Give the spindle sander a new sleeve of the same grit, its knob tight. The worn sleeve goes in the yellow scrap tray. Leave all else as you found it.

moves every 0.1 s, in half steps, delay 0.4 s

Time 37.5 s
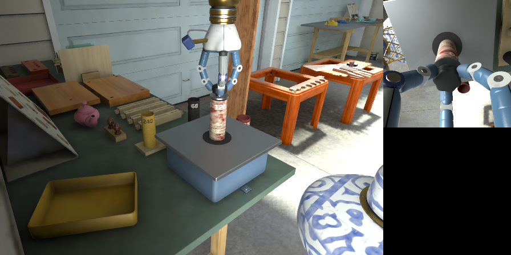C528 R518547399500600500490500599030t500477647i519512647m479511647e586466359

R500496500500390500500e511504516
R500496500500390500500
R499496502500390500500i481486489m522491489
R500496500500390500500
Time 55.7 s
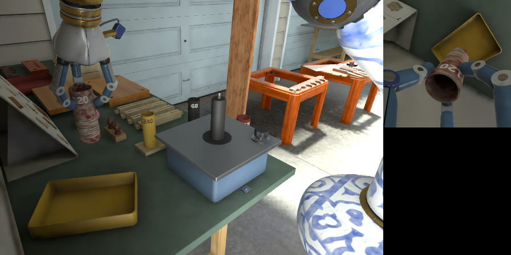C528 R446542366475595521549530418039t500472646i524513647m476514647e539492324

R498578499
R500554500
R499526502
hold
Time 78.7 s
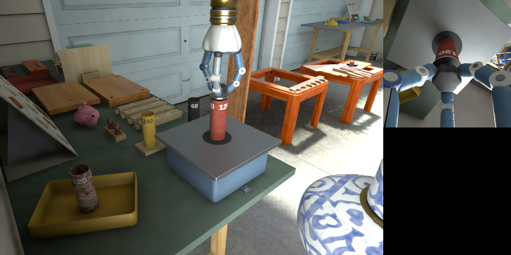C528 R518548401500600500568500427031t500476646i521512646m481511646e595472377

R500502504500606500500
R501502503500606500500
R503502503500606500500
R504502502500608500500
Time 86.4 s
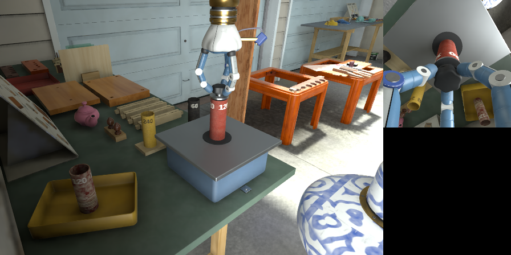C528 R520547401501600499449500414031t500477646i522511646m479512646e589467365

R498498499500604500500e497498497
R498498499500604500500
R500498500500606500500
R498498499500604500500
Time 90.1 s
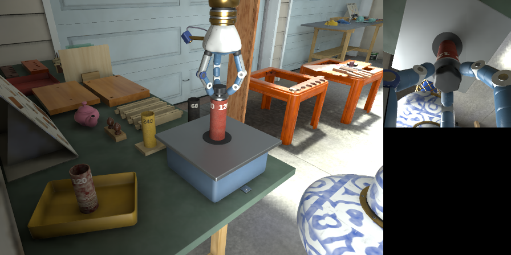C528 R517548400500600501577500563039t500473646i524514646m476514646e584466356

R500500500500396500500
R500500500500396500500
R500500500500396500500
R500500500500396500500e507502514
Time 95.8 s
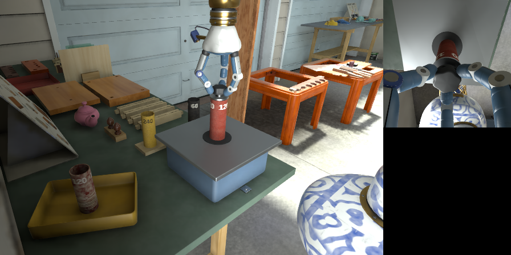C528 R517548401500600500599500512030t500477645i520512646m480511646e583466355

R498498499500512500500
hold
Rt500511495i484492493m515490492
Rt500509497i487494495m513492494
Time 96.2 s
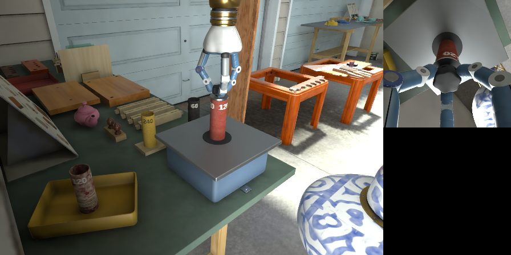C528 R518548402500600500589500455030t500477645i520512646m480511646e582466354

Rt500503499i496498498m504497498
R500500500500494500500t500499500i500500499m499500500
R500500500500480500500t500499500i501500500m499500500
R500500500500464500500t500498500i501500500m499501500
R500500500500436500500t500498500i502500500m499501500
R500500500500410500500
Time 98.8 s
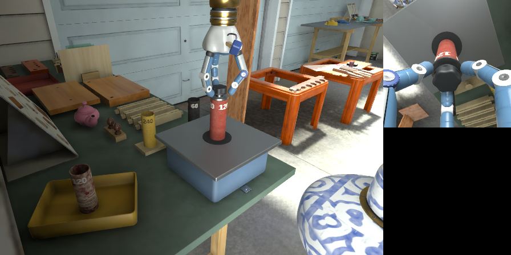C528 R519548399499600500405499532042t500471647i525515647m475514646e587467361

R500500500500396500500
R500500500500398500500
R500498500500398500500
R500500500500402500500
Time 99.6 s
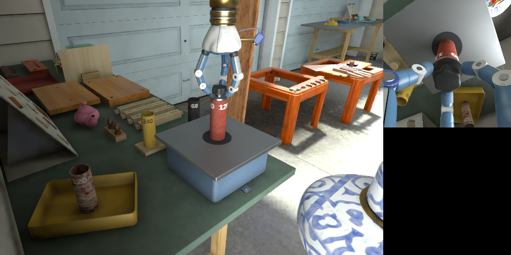C528 R519548401501600499466500406042t500471647i525515647m475514646e590468366

hold
hold
Rt500506500i495497500m504498501
R500500500502502501500
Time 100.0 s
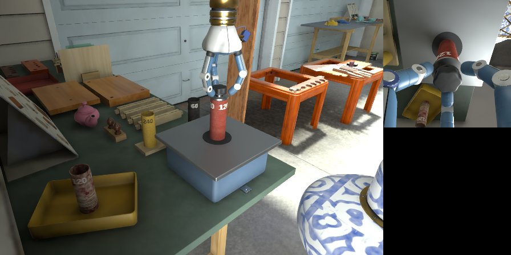C528 R519548402501600500526499403042t500471647i525515647m475514646e591469369

R500500500502504501500t500506500i495497500m504498500
R500500500500510500500t500501500m505497500
R500500500498526499500t500506497i492495496m508495496
R500500500500548500500t500513494i484491492m515491492
R500500500500576500500t500515493i480490490m518488490
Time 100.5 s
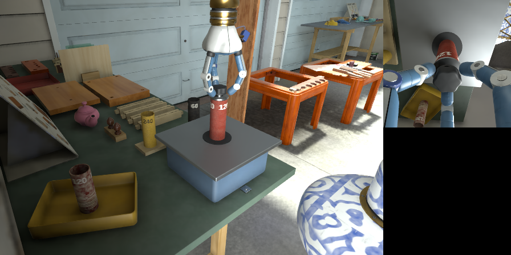C528 R519548402501600500526500403038t500473647i524513647m477514647e592469369

R500498500500598500500t500511496i484493493m513490493
R500498500500606500500t500512495i483493492m514489493
R500498500500610500500t500513495i481492491m516488492
R500498500500610500500t500515493i479491489m518487490
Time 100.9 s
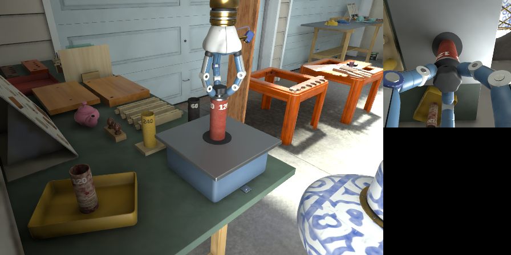C528 R519548402501600500505500400031t500477646i522511647m480513647e591468368

R500498500500610500500t500516493i478491489
R500498500500610500500m518486489
R500498500500608500500
R500498500500610500500
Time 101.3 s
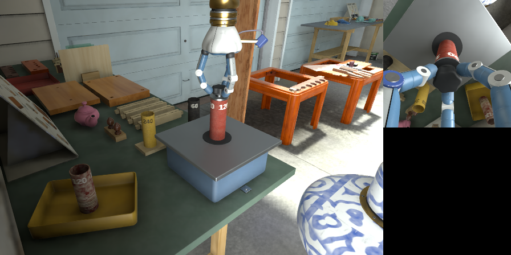C528 R520548401500600499434500425031t500477646i521511646m480513646e589467364

R500498500500610500500
R500498500500610500500
R500498500500610500500
R500498500500610500500
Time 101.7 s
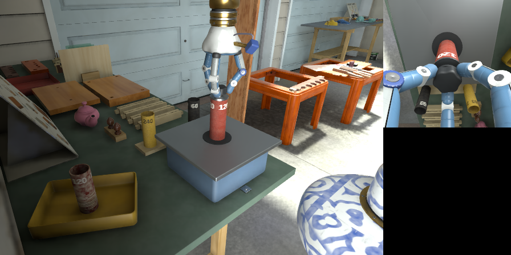C528 R520548400500600499400500498030t500477646i521511646m480512646e587467361

R500498500500608500500
R500498500500610500500
R500498500500610500500
R500498500500610500500e501500498
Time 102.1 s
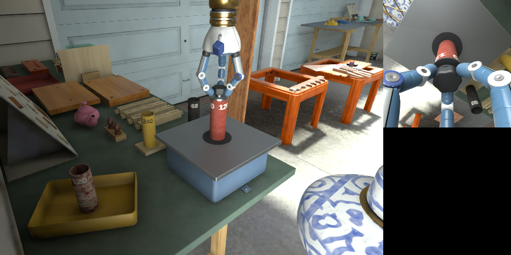C528 R519548399500600499432500573030t500477646i521511646m480512646e585466359

R500498500502610501500
R500498500500608500500
R500498500500608500500
R500498500500610500500
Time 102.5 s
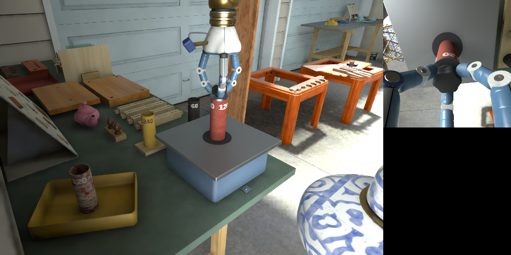C528 R517548399499600500508500600030t500477646i520511646m480512646e584466357

R500498500500610500500
R500498500500610500500
R500498500501608498500
R500498500501592498500
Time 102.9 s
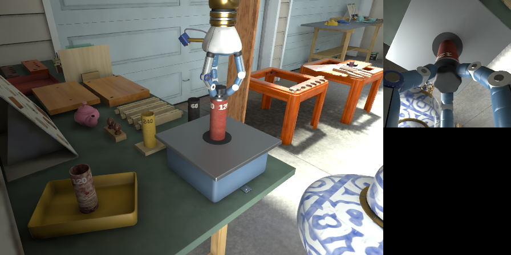C528 R517548400500600500572500570030t500477646i520511646m480512646e583466356

R500498500500570500500
R500498500500540500500
Rt500513494i482493491m516488491
Rt500511496i485495493m513489493
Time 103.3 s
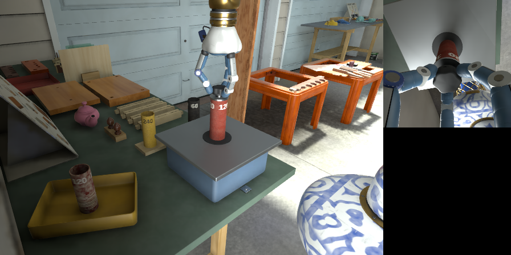C528 R517549401500600500599500484030t500477646i520511646m480512646e582466355

Ri483494493m514489493
Rt500513494i482493491m516487491
Rt500515494i480491490m518486490
Rt500516493i479490489m519486489
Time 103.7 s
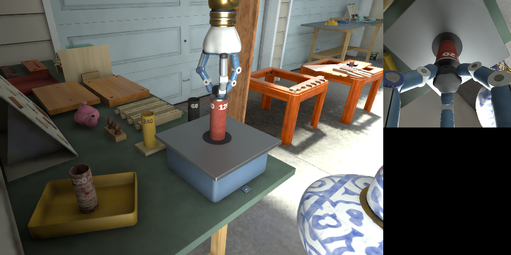C528 R518549402501600500588500453030t500477646i520511646m480512646e582466354

R501496498
Rt500513495i482492492m517488491
Rt500511496i485494494m514490493
hold
Ri485494493
Rt500506498i492497497m507495497
R500498500500498500500t500500499i499500500m501500500
R500498500500490500500t500499500i501500500m499500500
R500498500500474500500t500498500i501501500m499501500
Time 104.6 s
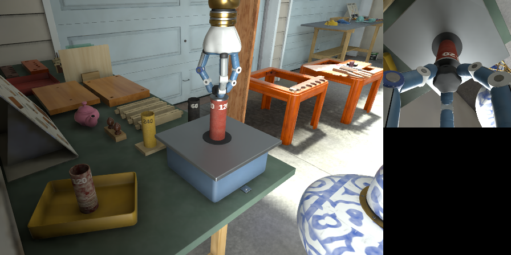C528 R518548402501600500588500453031t500477646i520512647m479512647e582466354

R500498500500450500500t500498500i502501500m499501500
R500498500500422500500t500498500m498502500
R500500500500402500500t500497499i503501499m497502499
R500500500500398500500t500498500m498501499
R500500500500398500500t500498500
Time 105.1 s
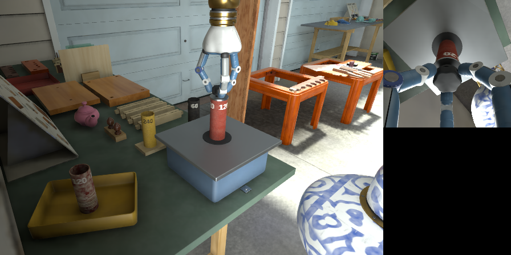C528 R518548402501600500592500462035t500475647i522513647m477512647e582466354

R500500500500396500500
R502500501500398500500
R501500498500398500500
R500500500500396500500e510500513
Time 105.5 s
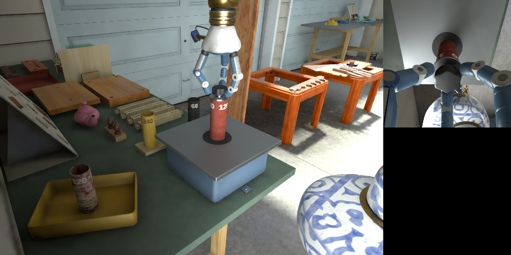C528 R517548401500600501596500528040t500472646i524514646m475514646e583466355

R500500500498396499500
R501500503498398499500
R500498500500398500500
R501498498500398500500
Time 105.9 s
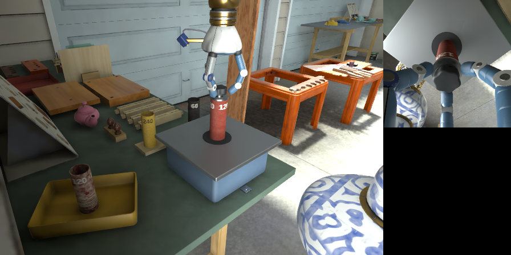C528 R517548400500600501549499587042t500471646i525515646m475514646e584466356

R500500500500398500500
R500500500500398500500
R500500500498396499500
R500500500498396499500
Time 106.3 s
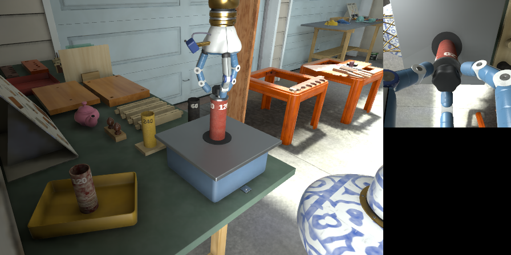C528 R518548399500600500473500596042t500471646i525515646m475514646e585466358

R500500500500398500500
R500498500500398500500
R500498500500398500500
R500500500500406500500
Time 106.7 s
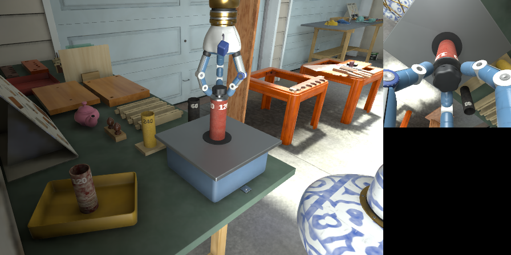C528 R519548399500600500413500549042t500471646i525515646m475514646e586466360

R500500500500420500500e510504513
R500500500500446500500
R502500501500476500500
hold
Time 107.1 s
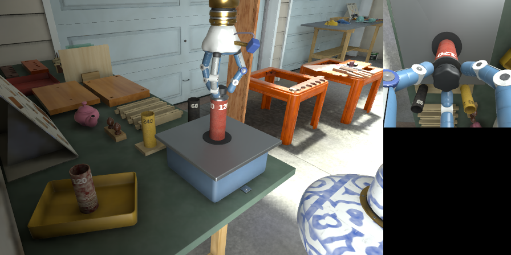C528 R519548400500600499403500474042t500471646i525515646m475514646e587467362

R500500500
hold
hold
Rt500502500i498499500m502499500
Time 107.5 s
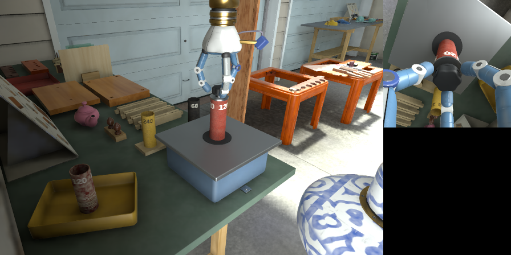C528 R520548401500600499422500437042t500471646i525515646m475514646e588467364

Rt500505500i496498500m504498500
hold
Rt500505500i496498500m504498500
Rt500499500i499499500m504498500
Rt500501500m501500500
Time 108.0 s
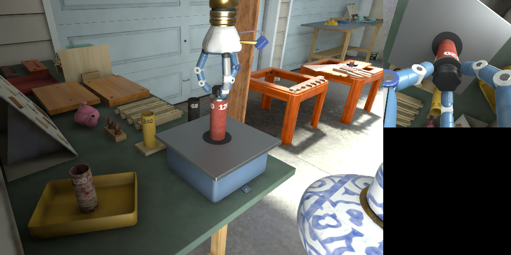C528 R520548401500600499423500437041t500471646i525515646m475514646e588467364

Rt500511495i487492494m512493494
Rt500521491i477486487m522487487
R500500500500504500500t500519491i478487488
R500498500500518500500
R501498498500536500500t500518492i478487488
R501498498500566500500i477487487m521487488
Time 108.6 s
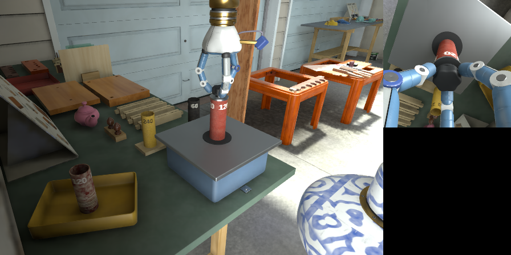C528 R520548401500600499423500437035t500474647i522513647m479512647e588467364

R501498498500592500500t500519492i477486487
R501498498500604500500t500521490i474485485m524485485
R499498497500606500500t500524488i472483482m527483483
R500498500500608500500t500524487i471483481m528483481
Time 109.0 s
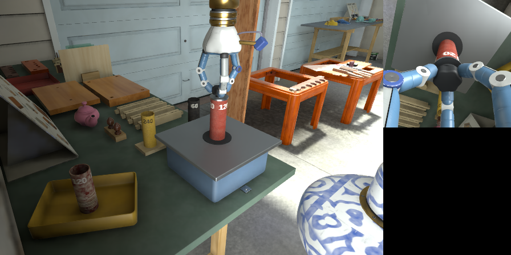C528 R520548401500600499417500445031t500477646i521512646m480512645e588467363

R500498500500608500500
R500498500500608500500
R498498499500606500500
R498498499502606501500
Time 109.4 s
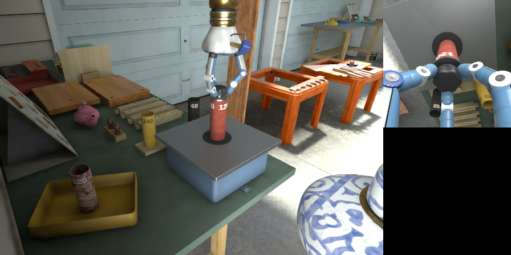C528 R519548400500600499402500520030t500477646i520512646m480511645e586467361

R498498499502608501500
R498498499500608500500
R498498499500606500500
R500498500500606500500
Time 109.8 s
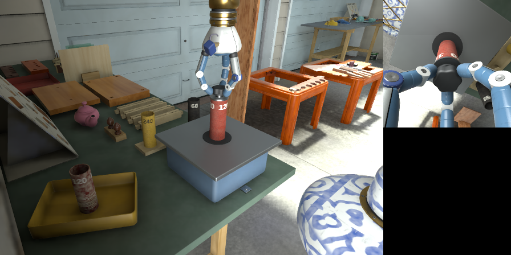C528 R518548399500600499447500585030t500477646i520511646m481512645e585466359

R499498502500608500500
R497498501500608500500i470484481m527482482
R498498499502608501500
R499498502502606501500
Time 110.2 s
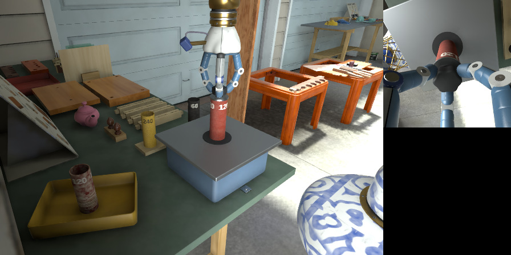C528 R517548400500600500525500597030t500477646i520512646m481512645e584466357

R499498502500606500500
R499498502500608500500t500523488m526480482e499500502
R499498502500602500500i467488480m524478482
R500498504500580500500i466491480m521476482
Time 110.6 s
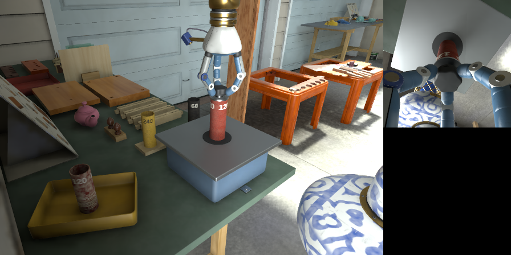C528 R517549400500600501588500548030t500477646i521512646m481512645e583466355

R500498504500554500500i464494480m518473483e490500489
R502498505500528500500i462498480m515469483
R502496501t501523488i463500481m514466482
Rt501523488i464502482m515465481
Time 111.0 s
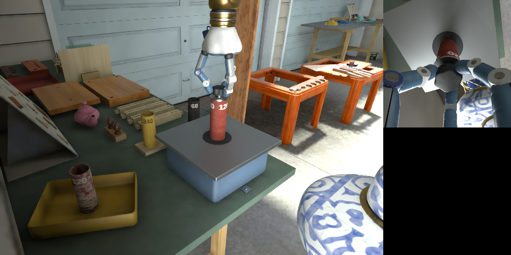C528 R517549401500600500596500473030t500478645i524505645m486517645e583466355

Rt501523488i464503482m514464481
Rt501523488i464505482m514463480
Rt501523488i463506482m513462480
Rt501523488i463507482m513461480
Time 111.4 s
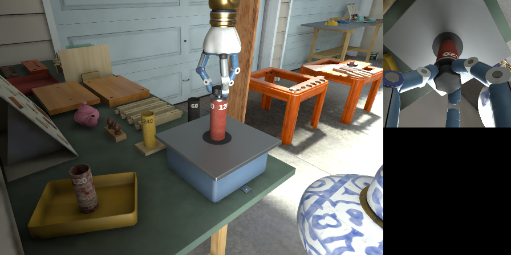C528 R518549402500600500587500451029t500478645i523502644m488519644e581466353

R501494498t501523488i463508482
Rt502523488
Rt502523488i463508482
Rt502523489
Rt502523488
Rt501513494i477499490m514477488
Rt500501500i498500500m501497500
Rt500499500i501501500m499500500
Rt500499500i501502500m498500500
Rt500499499i500502499m498500499
Rt500498499i501502499m497501499
Rt500491500i506508501m489501501
